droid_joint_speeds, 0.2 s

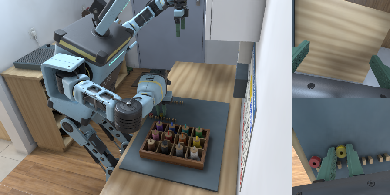R joints 107 25 -91 117 -100 89 2, 389 -56 24, 1 0 -100, 100 2 1, 19. L joints 153 64 -94 109 -64 112 -130, 401 344 308, 0 0 -100, 0 100 0, 110. Torso joints 416. Base. Camera 700 -957 751, -33 77 -55, 94 33 -9

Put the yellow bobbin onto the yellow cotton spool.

[0.08, 0.00, -0.08, 0.00, 0.05, -0.07, 0.01, 0.90, 0.01, 0.00, 0.00, -0.01, 0.00, 0.01, 0.00, 0.00, -0.003, 0.000, 0.000, 0.00]
